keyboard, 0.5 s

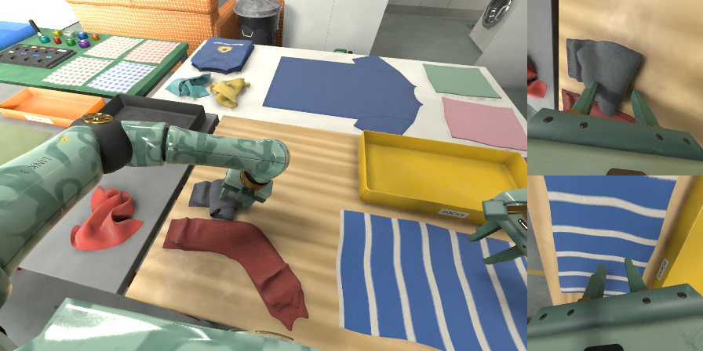R 421 424 156, 0 100 0, -14 0 99, 33. L -80 527 328, -44 89 8, 88 45 -14, 56. Base. Head 10 52. Camera 1406, 0 79 62, 100 0 0

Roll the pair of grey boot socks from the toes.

L> a3 x13
